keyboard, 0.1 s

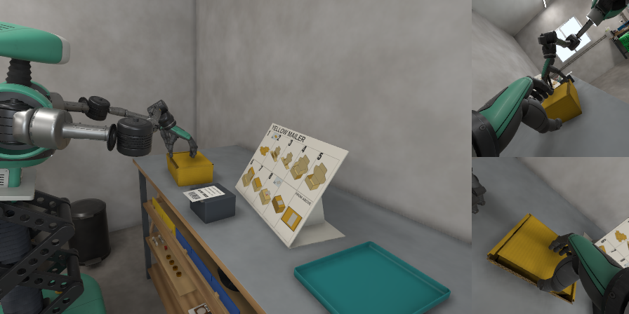R -225 342 1127, -5 100 -2, 91 5 42, 74, tips 15 3 124, 21 91 125, 4 93 126, -13 91 122, -28 93 108. L -321 338 1300, 33 71 -62, -33 70 63, 57, tips 15 -11 125, 21 -82 125, 4 -83 126, -13 -83 122, -27 -83 111. Base. Camera 1224, 1 29 96, 100 -4 0

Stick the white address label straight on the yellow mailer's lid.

R> a1 r3 x1
